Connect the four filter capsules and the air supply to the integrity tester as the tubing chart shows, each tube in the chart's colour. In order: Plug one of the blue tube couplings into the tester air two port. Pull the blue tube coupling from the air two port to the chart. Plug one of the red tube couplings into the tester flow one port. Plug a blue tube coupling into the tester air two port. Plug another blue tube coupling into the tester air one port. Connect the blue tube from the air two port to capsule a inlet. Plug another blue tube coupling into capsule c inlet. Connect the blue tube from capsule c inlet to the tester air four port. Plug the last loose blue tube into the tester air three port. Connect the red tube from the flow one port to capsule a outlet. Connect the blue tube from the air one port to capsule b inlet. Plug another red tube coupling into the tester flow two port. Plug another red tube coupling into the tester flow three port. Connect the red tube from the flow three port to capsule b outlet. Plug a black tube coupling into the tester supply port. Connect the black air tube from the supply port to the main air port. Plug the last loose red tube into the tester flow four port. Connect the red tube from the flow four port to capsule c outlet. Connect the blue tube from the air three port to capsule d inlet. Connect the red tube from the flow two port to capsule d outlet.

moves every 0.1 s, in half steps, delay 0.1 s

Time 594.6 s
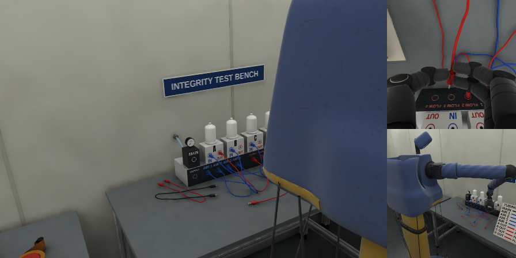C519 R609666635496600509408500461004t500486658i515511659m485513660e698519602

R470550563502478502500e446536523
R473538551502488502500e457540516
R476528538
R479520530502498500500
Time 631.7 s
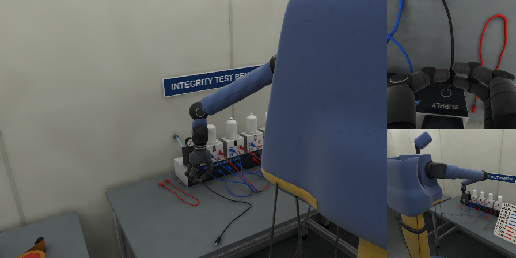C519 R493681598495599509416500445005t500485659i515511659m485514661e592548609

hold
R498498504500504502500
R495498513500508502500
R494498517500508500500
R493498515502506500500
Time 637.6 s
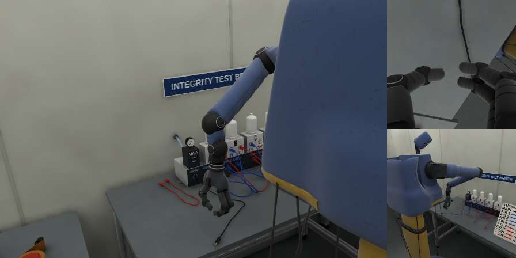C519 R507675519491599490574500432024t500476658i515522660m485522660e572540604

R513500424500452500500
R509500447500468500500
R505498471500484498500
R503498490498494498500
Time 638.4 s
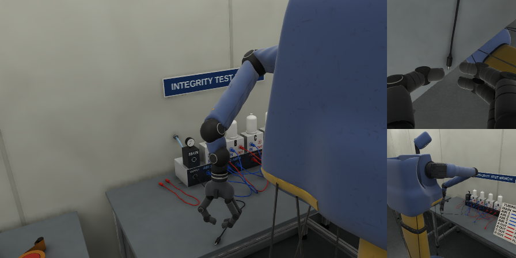C519 R511676502495599487594500466024t500476658i515522660m485522660e560542597

hold
R498500496
hold
hold
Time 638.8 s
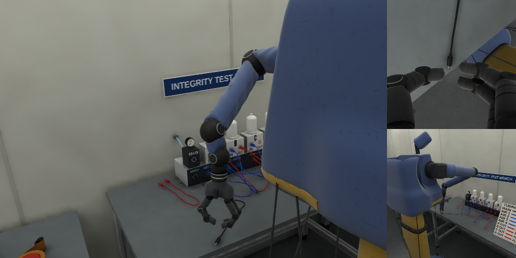C519 R510676501496599486594500466024t500476658i515522660m485522660e560542597

hold
hold
hold
hold
hold
hold
R500498498
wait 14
R498520498
R496544496502502500500e502530496
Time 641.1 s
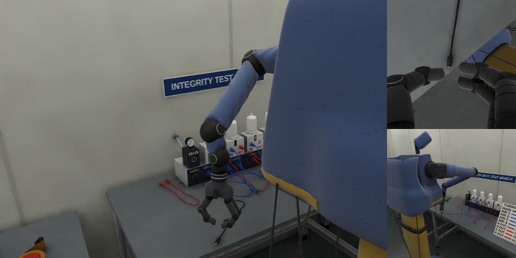C519 R510676502495599486594500466024t500476658i515522660m485522660e560542597

R495560494e499542490
R494560497500504500500e503544490
R498552496e507538493
R498538496
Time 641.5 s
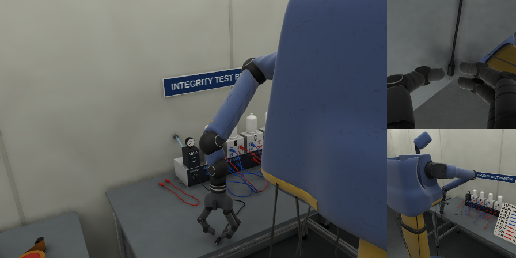C519 R509689502496599487593499464024t500476658i515522660m485522660e560550594

R500524496
R500514498
R500506498
R500502498
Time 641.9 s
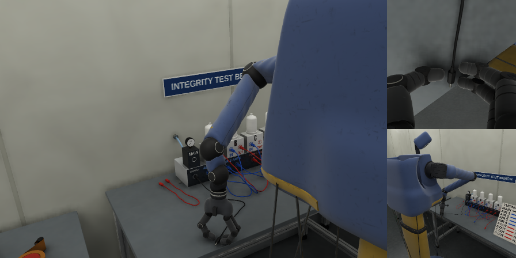C519 R509693501496599487593499464024t500476658i515522659m485522660e560554593

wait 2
Rt500506500i500496501m500495500
hold
Rm500495500
Rt500503500i500496501m500495500
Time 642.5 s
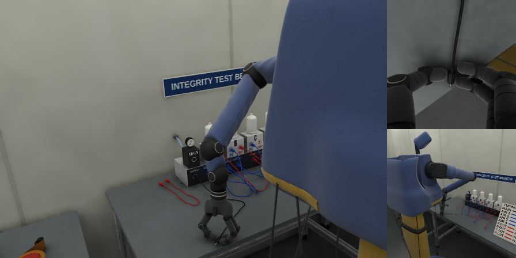C519 R509693501496599487593499464015t500481658i515519659m485518660e560554593

Rt500502500i500496501m500495500
Rt500503500m500495500
Rt500498500i500496501m500501500
Rt500498500i500496501m500501500
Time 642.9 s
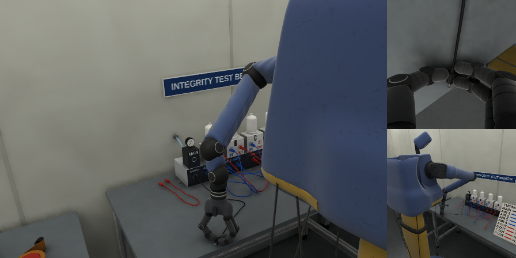C519 R509693501495599487593499464009t500483659i515515659m485514660e560554593

Rt500503498i500499500m500497499
Rt500511494i500495497m500490496
Rt500518489i500490494m500485492
Rt500519488i500487493m500484491
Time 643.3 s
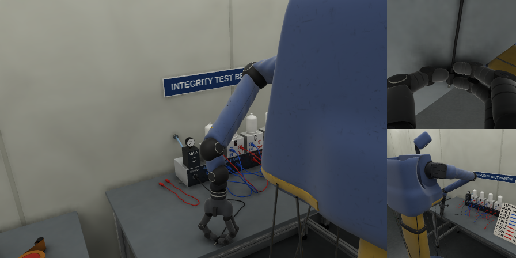C519 R509694501495599487593500464006t500484658i515512658m485513660e560554593

Rt500518489
hold
Rm500484491
Rt500515491i500489495m500486493
Rt500513492i500491496m500488494
Rt500513493
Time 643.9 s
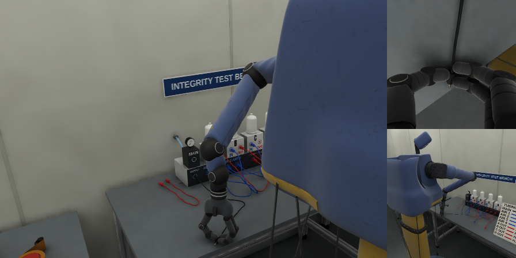C519 R509694501495599487593500464005t500485658i515512658m485513660e560554593

Rt500515491i500490495m500486493
Rt500517490i500488494m500485492
Rt500518488i500487493m500483491
hold
Rt500518488i500486493
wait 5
R500474500500502500500
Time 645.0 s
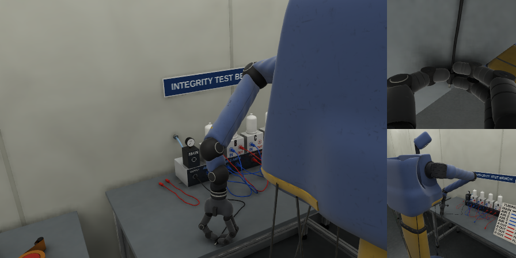C519 R509693501495599487593500464005t500485658i515511659m485513660e560554593

R503444508502508500500
R509418535502528500500t500518489i500487493
R518406563502548500500e565434554
R524406580500562500500t500519487i500486492m500482490e584428560
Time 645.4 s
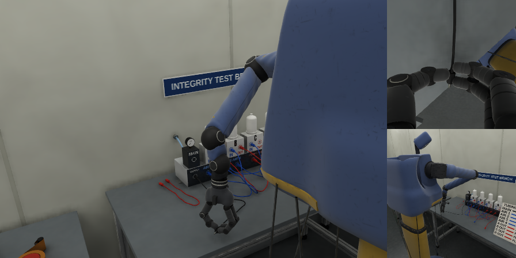C519 R510681507493599488587500451005t500485658i515511659m485513660e563548597

R524408588500570498500
R525410592500574496500
R523412594502574496500
R514420601502578498500e581436532
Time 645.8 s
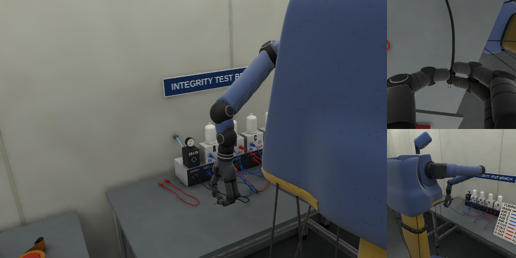C519 R516662525489599492553500415005t500485658i515511659m485513660e581534608

R502430606502580498500e575442527
R488448612502582496500e560458520
R475466615500582496500e545470514
R461486616500580498500
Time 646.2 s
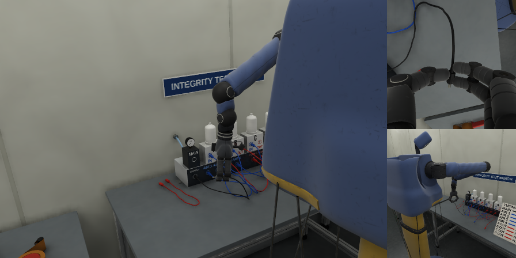C519 R514649552488599500490499400005t500485658i515511659m485513660e598521615

R451498617502580498500
R447506616502580496500
R442508612502576498500e484512496
R447514603502566500500e484512496
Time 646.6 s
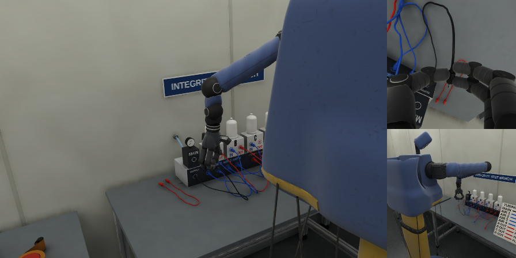C519 R505650574492600505443499418005t500485658i515511659m485513660e599522615

R452514591502554500500
R461518576502538500500
R468520561502522500500
R476522546
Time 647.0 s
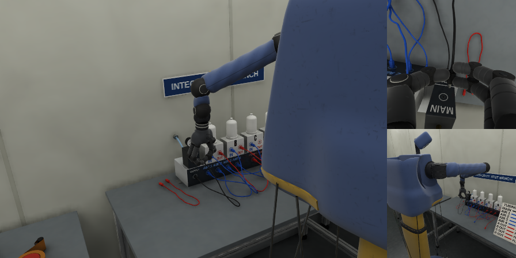C519 R496654592495600507418500443005t500485658i515511659m485513660e595525614

R481520534502502502500
R488510517
hold
Rt500517490i500489494m500485492
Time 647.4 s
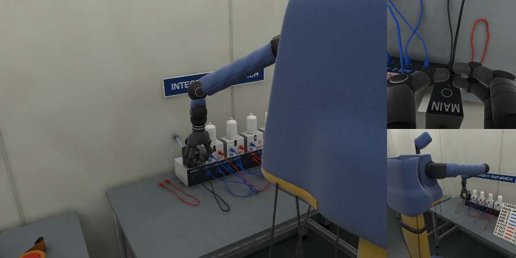C519 R492657599495600508417500445005t500485658i515511659m485513660e593528613

Rt500514491i500491495m500487493
hold
Rt500514491
hold
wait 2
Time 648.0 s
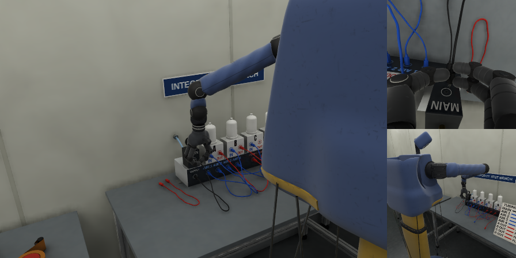C519 R492657599494600508417500444005t500485659i515511659m485513661e593528613

R497498506502504502500
R494498517504508504500e500500500
R494500517504508502500
R495500511
R496502504
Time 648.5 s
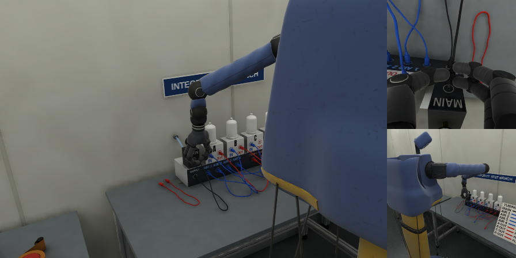C519 R491658602493599510415500448005t500485659i515511659m485513661e593528613

R496502502
R498502502
R498500502
R498498502
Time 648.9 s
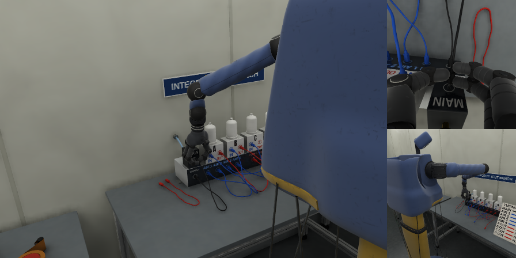C519 R491659603494599510415500448005t500485659i515511659m485513661e592528613

R496498500
R496496500
R496496502
hold
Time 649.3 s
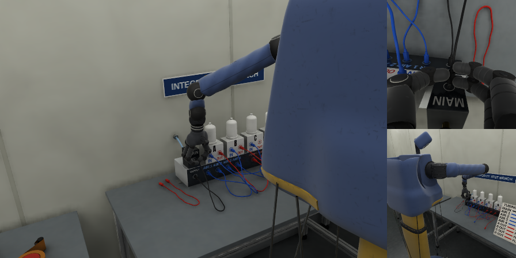C519 R490659604494599510415500448005t500485659i515511659m485513661e592528613

Rt500516490i500489494m500485492
Rt500518488i500487493m500483491
Rt500520487i500486492m500482490
hold
R498496502
R495496507
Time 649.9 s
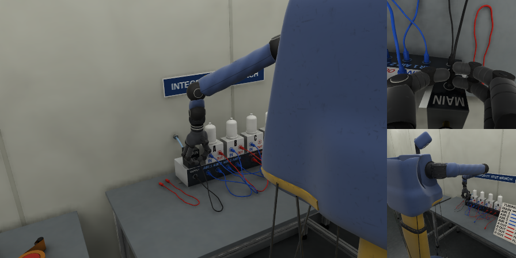C519 R490659604494599510415500448004t500485659i515511659m485513661e592528613

R493496511
R493496513
R491496513
R491496513
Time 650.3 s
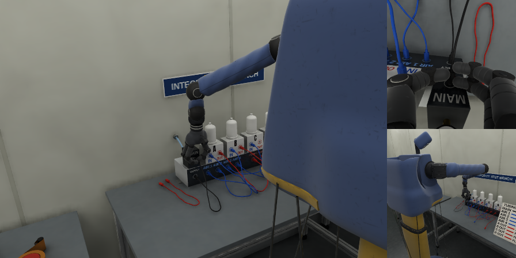C519 R489659606494599510415500448004t500486659i515511659m485513661e591529613

R493496509
hold
hold
R498496500
R501496494
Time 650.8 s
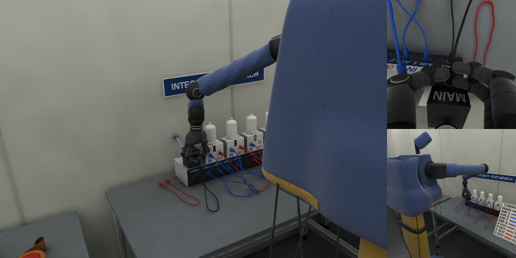C519 R489659607494599510415500448004t500485659i515511659m485513661e591529612

hold
R501496494
hold
Rt500517489i500488494m500484491
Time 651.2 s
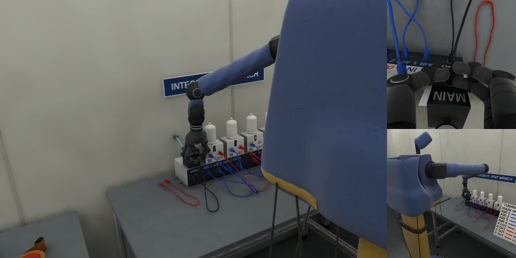C519 R489659607494599511415500448004t500485659i515511659m485513661e591529613

Rt500515490i500490495m500485492
Rt500510493i500494497m500490494
R500496496t500501497i500503499m500500497
Rt500494500i500508501m500506499
Rt500493500i500509501m500507499
Rt500493500m500507500
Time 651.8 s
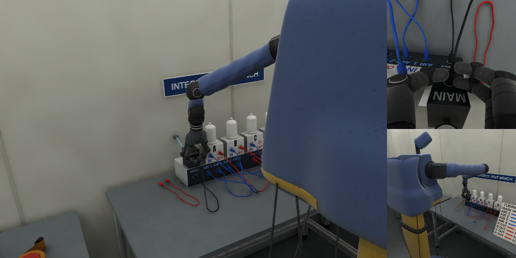C519 R489659606494599510415500448011t500482658i515515659m485516660e591529613

Rt500497500
Ri500501500m500501500
Rt500501500
R500494496t500498500i500502500m500502500
R501474490
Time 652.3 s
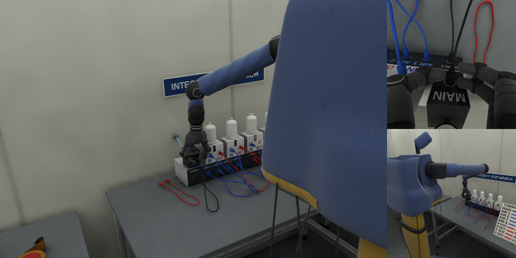C519 R489659606494599510415500448020t500478659i515520660m485521660e591529613

R494454482500502500500i500502500e494476501
R459462470500508500500e457484488
R419488455500516500500e417506472
R393514448500522500500
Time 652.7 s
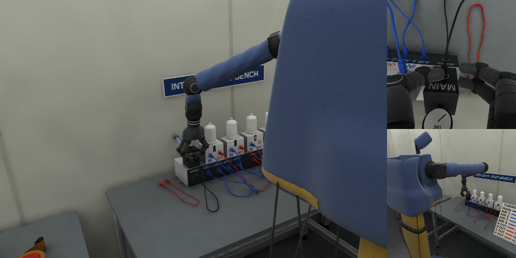C519 R484652602494599511413499451024t500476659i515522660m485523660e589525612

R385528453502522500500
R386538461502516500500
R393544478502504500500
R411552516502482502500e416532446
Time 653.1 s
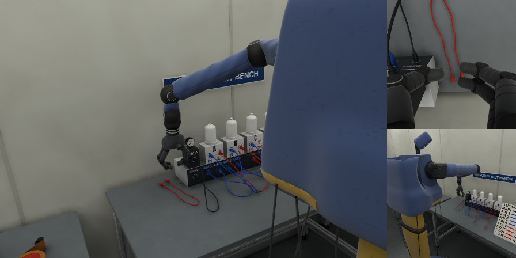C519 R461659594496599511407500463024t500476659i515522660m485523660e565532602

R429558555504462504500e438526456
R447554575504452504500e454526464
R459548574502454504500e461528468
R470534561502464504500
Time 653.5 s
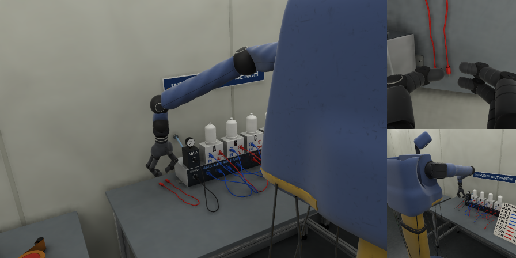C519 R446671605493599510420501441024t500476659i515522660m485523660e551538591

R480522540502474504500
R490510519
hold
hold
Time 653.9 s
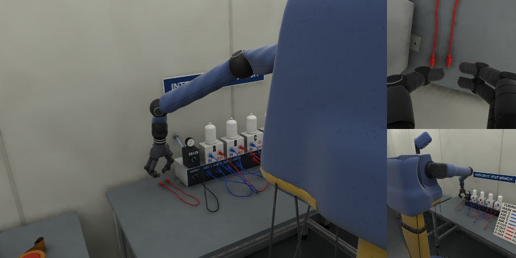C519 R442676612490599509429500429024t500476659i515522660m485523660e546540587

hold
hold
hold
hold
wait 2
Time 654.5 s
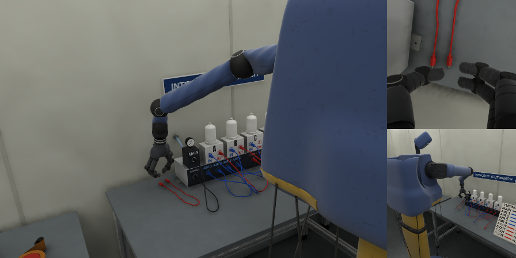C519 R442676612490599510429500429024t500476659i515522660m485523660e547540588

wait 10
R500526498
R500554496
R499570494
R498560496
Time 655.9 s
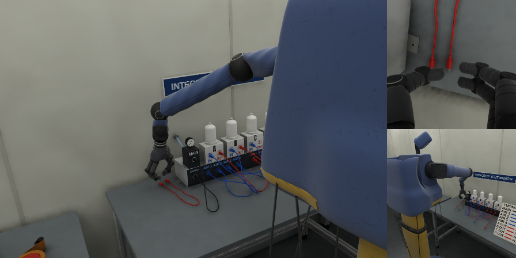C519 R442682612490599509429500429024t500476659i515522660m485523660e545545586

R493546491
R491526487
R489514487
R493510487
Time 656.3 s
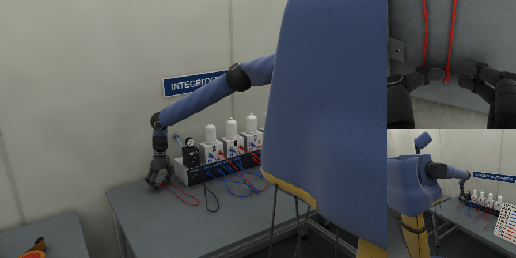C519 R441692611490599509429500429024t500476659i515522660m485523660e542553580

R497506490
R500502496
hold
Ri500501501
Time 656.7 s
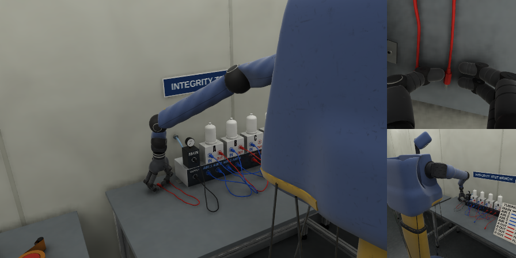C519 R440694610490599510429500429024t500476658i515522659m485523660e540554578

hold
hold
R500498498
R500496500
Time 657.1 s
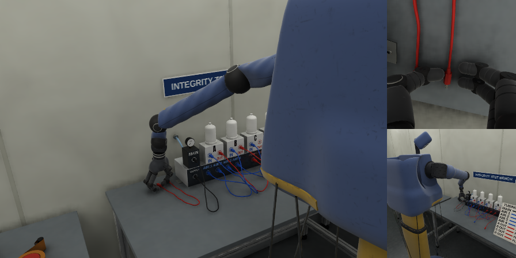C519 R440694610490599510429500429024t500476659i515522659m485523660e540554578

Ri500502502
R500498498
hold
R500500496
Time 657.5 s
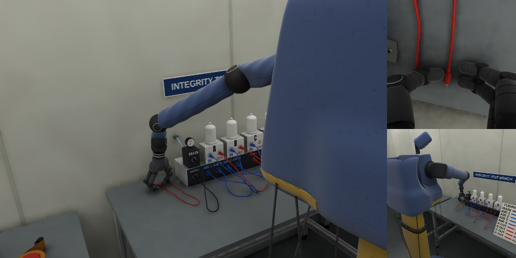C519 R439693610490599510429500429025t500476659i515522660m485523660e540554578

hold
hold
hold
Rt500505500i500496501m500495500
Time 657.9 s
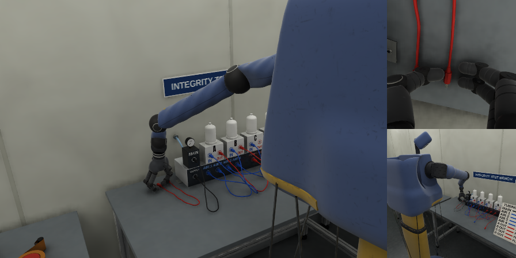C519 R439694610490599510429500429024t500476659i515522660m485523660e540554578

hold
Rt500505500i500495500
Rt500503500i500495500m500495500
Rt500503500i500495500m500495500
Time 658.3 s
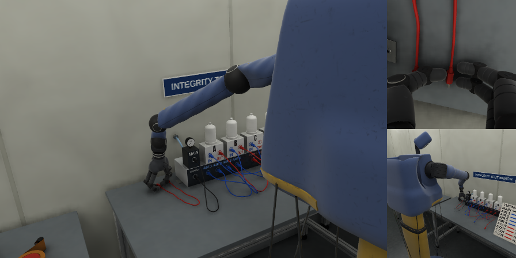C519 R439694610490599510429500429016t500480658i515518660m485518660e540554578

Rt500503500
Rt500504500i500496501m500495500
Rt500499500i500496501m500501500
Rt500502499i500499500m500498499
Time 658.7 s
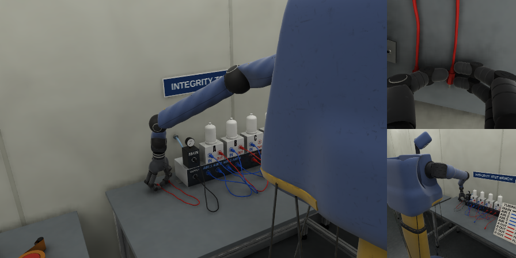C519 R439694610490599510429500429008t500483659i515513659m485514660e540554578

Rt500510494i500493496m500492496
Rt500517490i500488493m500486493
Rt500519488i500486492m500484491
Ri500486492
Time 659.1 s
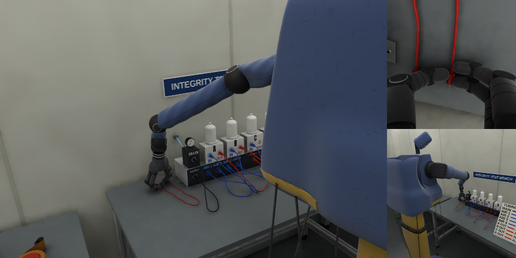C519 R439694610490599510429500429005t500485658i515511659m485513660e540554578

Rm500484491
Rt500518488
Ri500486492m500483491
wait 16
R502494498
R501470494
R503438488e506458522
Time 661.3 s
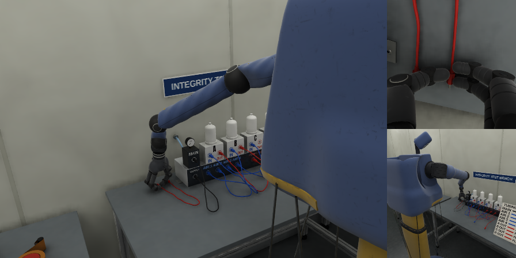C519 R439694610490599510429500429004t500485658i515511659m485513660e540554578

R508402479e518432538
R513376467e526418546
R516362456e528412544
R517356448498502498500
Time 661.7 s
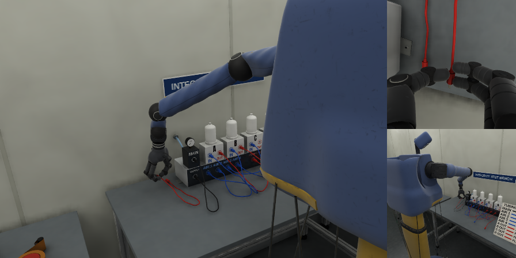C519 R441676607489599511429500429004t500485658i515511659m485513660e546540588

R515358446498502500500
R513358449496502502500
R512358453493502513500e556428541
R510354455488502525500
